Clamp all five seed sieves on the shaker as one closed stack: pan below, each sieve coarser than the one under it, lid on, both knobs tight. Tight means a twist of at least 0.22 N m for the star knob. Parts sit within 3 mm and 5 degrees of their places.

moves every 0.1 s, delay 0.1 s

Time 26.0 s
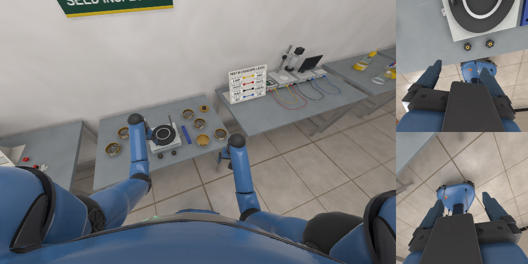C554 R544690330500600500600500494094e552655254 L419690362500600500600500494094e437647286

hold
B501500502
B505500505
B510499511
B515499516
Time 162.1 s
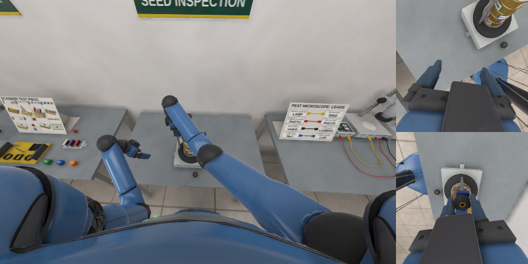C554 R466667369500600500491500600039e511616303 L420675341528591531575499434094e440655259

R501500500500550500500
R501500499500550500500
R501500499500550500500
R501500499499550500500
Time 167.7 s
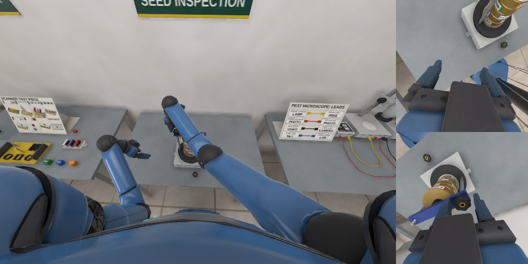C554 R466667369500600500403500523054e511616303 L420675341528591531575500434094e439655259

R501500500500495500460
hold
R500500499500501500460
hold
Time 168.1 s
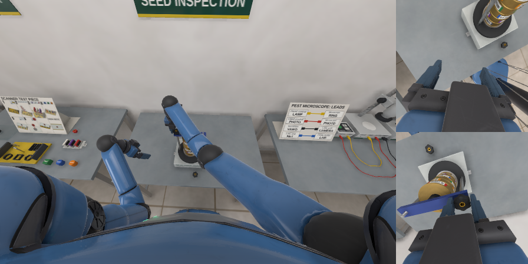C554 R466667369500600500401500514039e511616303 L420675341528591531575499434094e440655259

R500500499500502500500
R500500499500510500500
R500500499500521500500
R500500499500534500500
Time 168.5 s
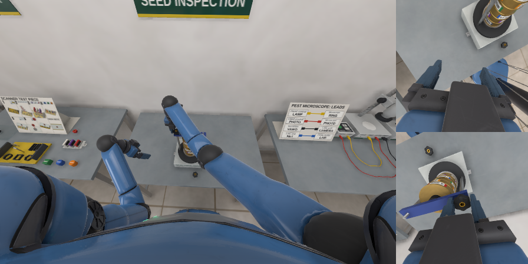C554 R466667369500600500402500521039e511616303 L420675341528591531575499434094e439655259

R501500499500544500500
R500500499500548500500
R500500499500549500500
R500500499500549500500
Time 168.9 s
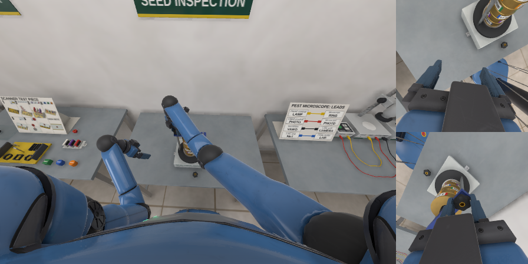C554 R466667369500600500440500580039e511616303 L420675341528591531575499434094e440655259

R500500499500548500500
R500500499500548500500
R500500499500549500500
R500500499500549500500
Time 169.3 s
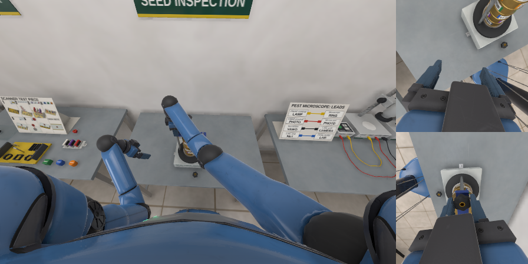C554 R466667369500600500501500600039e511616303 L420675341528591531575499434094e439655259

R500500499500549500500
R500500499500549500500
R500500499500548500500
R500500499500548500500
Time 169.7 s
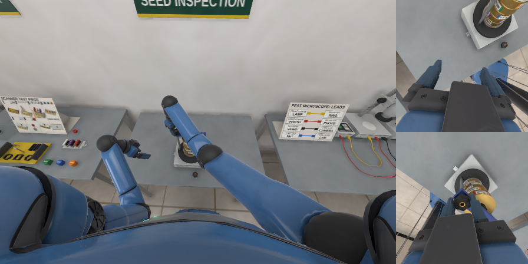C554 R466667369500600500569500572039e511616303 L420675341528591531575499434094e439655259

R500500499500549500500
R500500499500549500500
R500500499500548500500
R500500499500548500500
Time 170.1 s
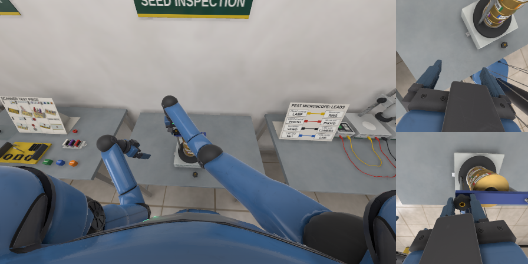C554 R466667369500600500600500497039e511616303 L420675341528591531575499434094e439655259

R500500499500549500500
R500499499500549500500
R500499499500549500500
R500500499500549500500
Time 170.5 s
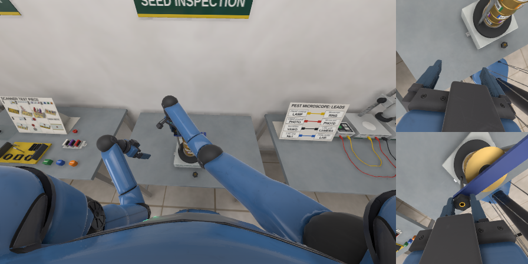C554 R466668369500600500571500430039e511616303 L420675341528591531575499434094e439655259

R500500499500549500500
R500500499500548500500
R500500500500548500500
R500500499500549500500
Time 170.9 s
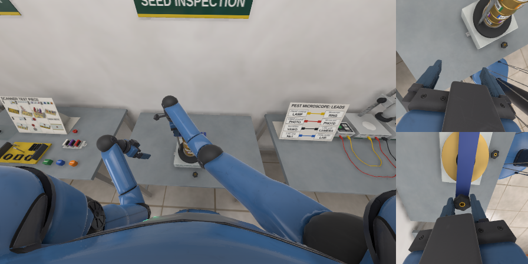C554 R466668369500600500505500400039e511616303 L420675341528591531575499434094e439655259

R500500499500547500500
R500500499500538500500
R500500499500527500500
R500500499500515500500
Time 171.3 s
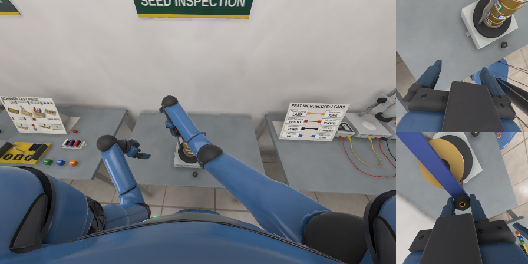C554 R466668369500600500449500414039e511616303 L420675341528591531575499434094e439655259

hold
hold
R500500499500500500515
hold
hold
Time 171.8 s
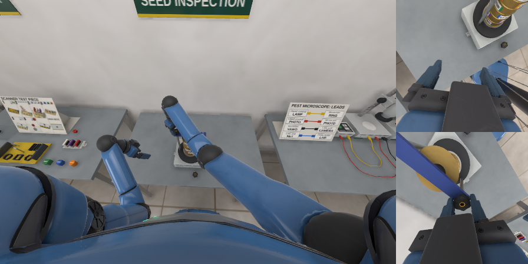C554 R466668369500600500438500422039e511616303 L420675341528591531575499434094e439655259

hold
hold
hold
R500499501500498500500
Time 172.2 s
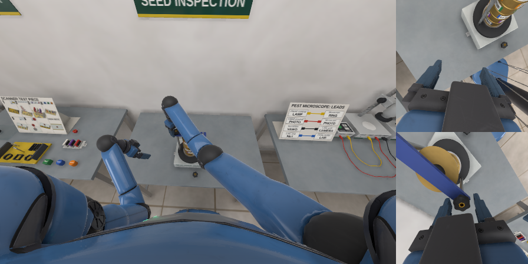C554 R466668369500600500438500422054e511616303 L420675341528591531575500434094e439655259

R500499501500488500500
R500500500500477500500
R500500500500464500500
R500500499500453500500
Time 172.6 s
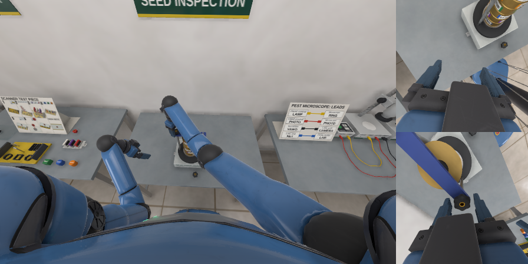C554 R466668369500600500453500412054e511616303 L420675341528591531575500434094e439655259

R500500500500448500500
R501500500500447500500
R501499500500448500500
R500499499500448500500
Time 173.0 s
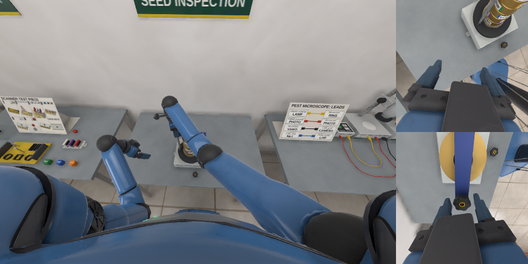C554 R466668369500600500536500407054e511616303 L420675341528591531575500434094e439655259

R500500499500448500500
R500500500500447500500
R500500500500447500500
R500500500500448500500
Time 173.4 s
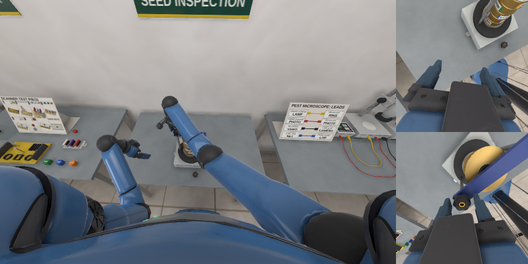C554 R466668369500600500588500453054e511616303 L420675341528591531575500434094e439655259

R500500499500448500500
R500500500500448500500
R500500500500448500500
R500499500500448500500
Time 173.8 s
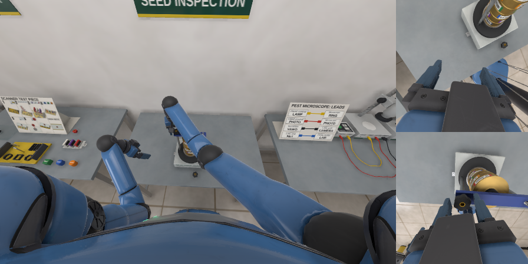C554 R466668369500600500595500531054e511616303 L420675341528591531575500434094e439655259

R500499500500448500500
R500499500500447500500
R500500500500447500500
R500500500500448500500
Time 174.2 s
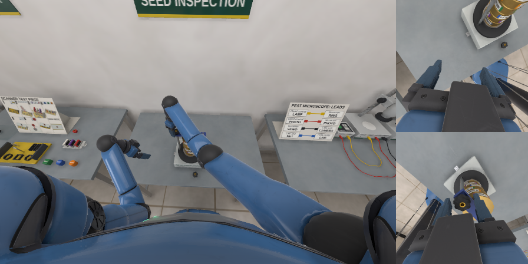C554 R466668369500600500544500590054e511616303 L420675341528591531575500434094e439655259

R500499500500448500500
R500499499500448500500
R500500499501448500500
R500500500501447500500
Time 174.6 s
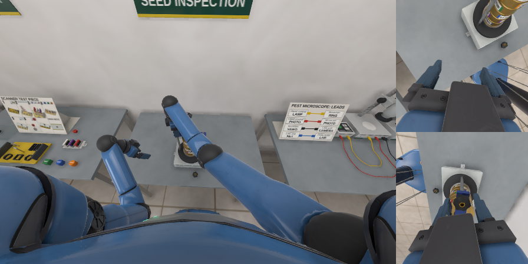C554 R466668369500600500456500590054e511616303 L420675341528591531575500434094e439655259

R500500500500447500500
R500499500500450500500
R500500500500459500500
R501500500500471500460
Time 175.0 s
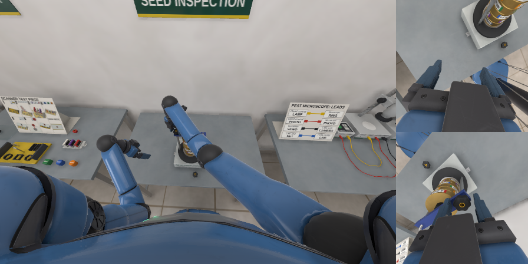C554 R466668369500600500409500541054e511616303 L420675341528591531575500434094e439655259

R501500500500484500460
R500500500500495500460
hold
R500499500500500500460
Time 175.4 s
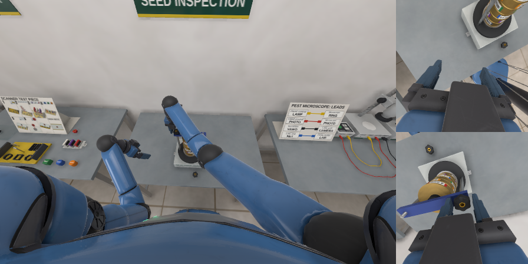C554 R466668369500600500401500514039e511615304 L420675341528591531575500434094e439655259

hold
R500499500500502500500
R500499500500511500500
R500499500500522500500
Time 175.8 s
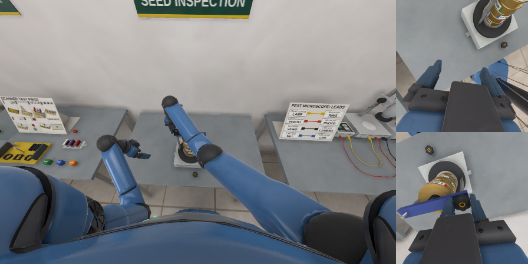C554 R466668369500600500402500521039e511615304 L420675341528591531575500434094e439655259

R500499500500534500500
R500499499500544500500
R500499499500548500500
R500499499500548500500
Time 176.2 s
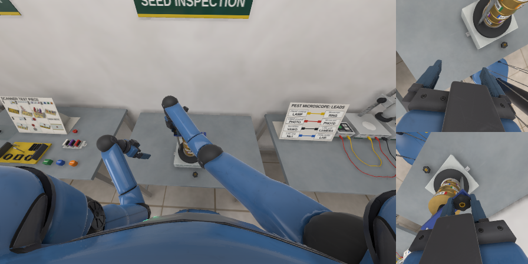C554 R466668369500600500426500567039e511616303 L420675341528591531575499434094e439655259

R500499499500548500500
R500499499500549500500
R500499499500549500500
R500499499500549500500
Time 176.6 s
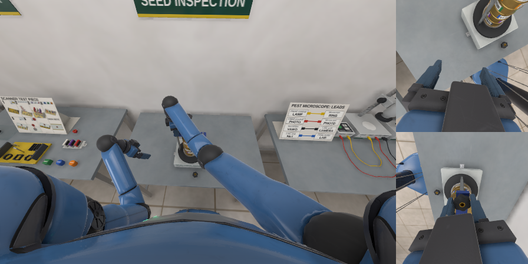C554 R466668369500600500492500600039e511616303 L420675341528591531575499434094e439655259

R500499499500548500500
R500499499500548500500
R500499499500549500500
R500499499500549500500
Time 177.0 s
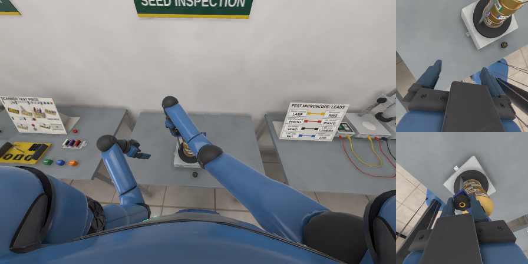C554 R466668369500600500561500579039e511616303 L420675341528591531575499434094e439655259

R500499500500549500500
R500499500500549500500
R500499500500548500500
R500499500500548500500
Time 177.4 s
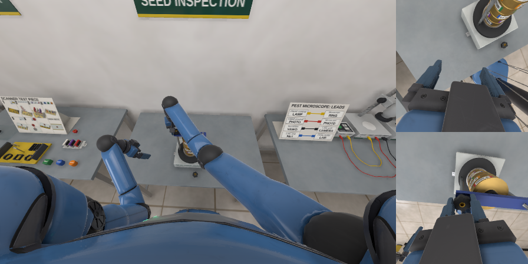C554 R466668369500600500599500516039e511616303 L420675341528591531575500434094e439655259

R500499500500549500500
R500499500500549500500
R500499500500549500500
R500499499500549500500
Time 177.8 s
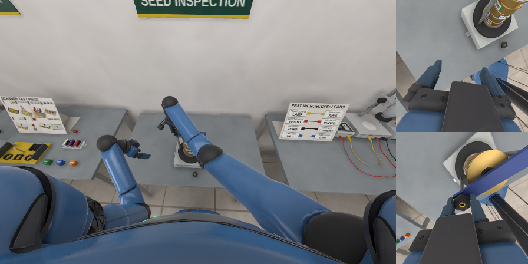C554 R466668369500600500578500437039e511616303 L420675341528591531575500434094e439655259

R500499499500548500500
R500499499500548500500
R500499499500549500500
R500499500500549500500
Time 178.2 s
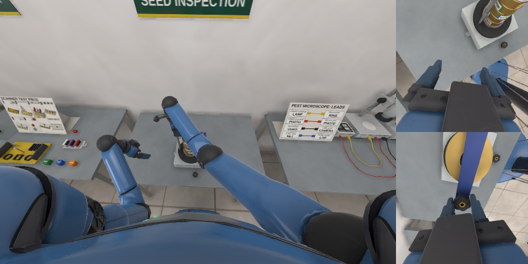C554 R466668369500600500523500403039e511616303 L420675341528591531575499434094e439655259

R500499499500549500500
R500499499500547500500
R500499499500538500500
R500499499500527500500
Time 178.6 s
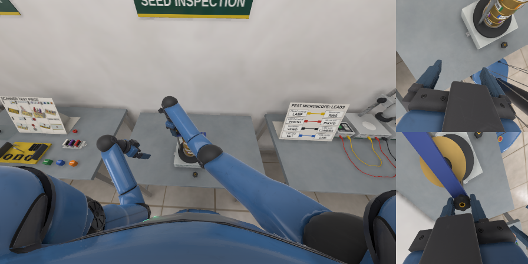C554 R466668369500600500449500414039e511616303 L420675341528591531575499434094e439655259

R500499499500515500500
hold
hold
R500499499500500500515
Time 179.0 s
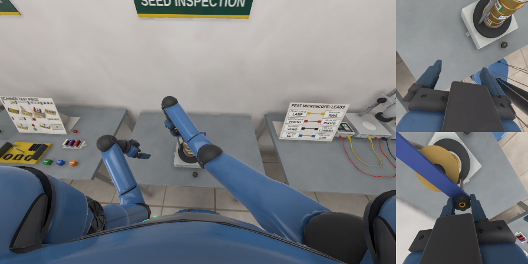C554 R466668369500600500438500422039e511616303 L420675341528591531575499434094e439655259

hold
hold
hold
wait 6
R500500500500498500500
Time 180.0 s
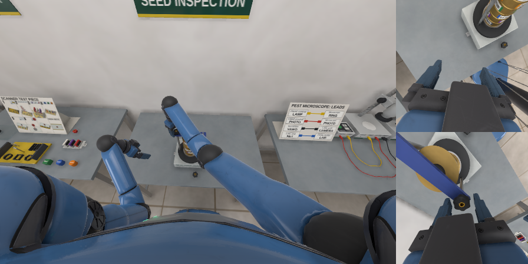C554 R466668369500600500438500422054e511616303 L420675341528591531575500434094e439655259

R500500500500489500500
R500500500500477500500
R501500500500463500500
R501499500500453500500
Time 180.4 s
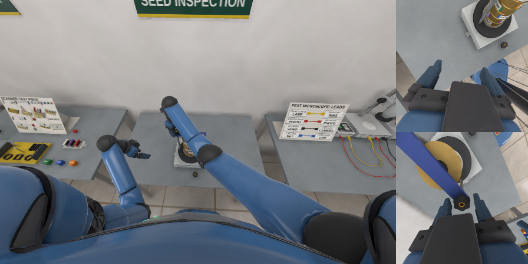C554 R466668369500600500460500408054e511616303 L420675341528591531575499434094e439655259

R500499500500449500500
R500500500500447500500
R500500500500447500500
R500500500500448500500
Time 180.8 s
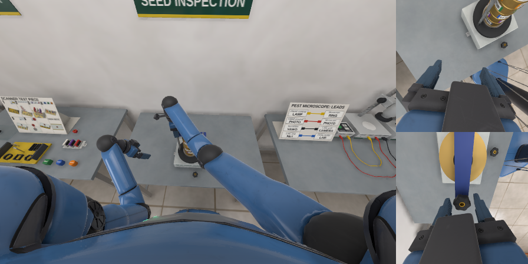C554 R466668369500600500527500404054e511616303 L420675341528591531575500434094e439655259

R500500500500448500500
R500500500499448500500
R500499500499448500500
R500499500500448500500
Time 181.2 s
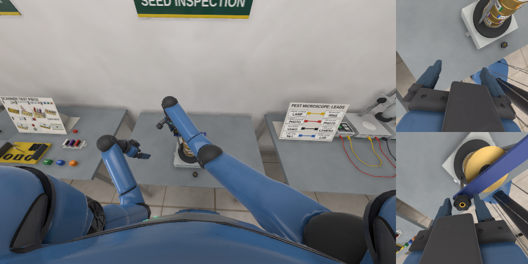C554 R466668369500600500592500462054e511615304 L420675341528591531575500434094e439655259

R501500499500447500500
R501500499500447500500
R500499500500448501500
R500499500500448500500
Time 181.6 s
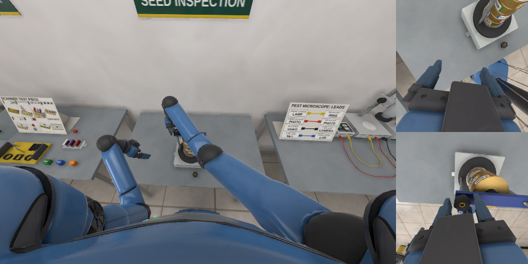C554 R466668369500600500595500531054e511616303 L420675341528591531575499434094e439655259

R500500500500448500500
R500500499500448500500
R500499499500448500500
R500499500500447500500
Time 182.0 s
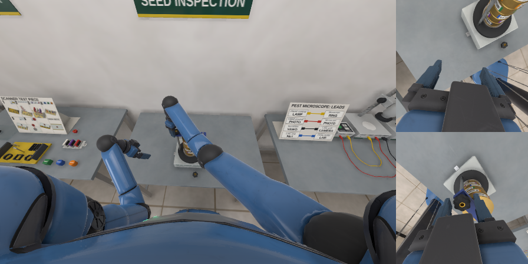C554 R466668369500600500544500590054e511616303 L420675341528591531575500434094e439655259

R500499500500447500500
R500500500500448500500
R500500500500448500500
R500500500500448500500
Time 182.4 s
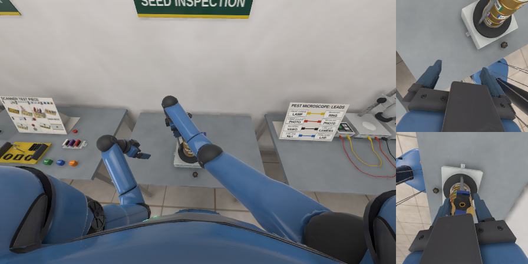C554 R466668369500600500466500594054e511615304 L420675341528591531575500434094e439655259

R500500500500448500500
R500500500500449501500
R500499500500458501500
R500499499501471500460
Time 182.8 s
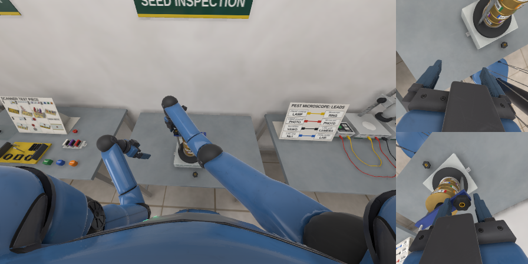C554 R466668369500600499409500541054e511615304 L420675341528591531575499434094e439655259

R500499499501485500460
R500500499500495500460
R501500500500499500460
R500500500500500500460
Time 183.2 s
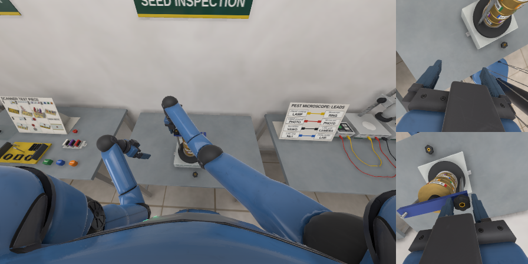C554 R466668369500600500401500514040e511616303 L420675341528591531575500434094e439655259

hold
R500500500500502500500
R500500500500508500500
R500500500500515500500
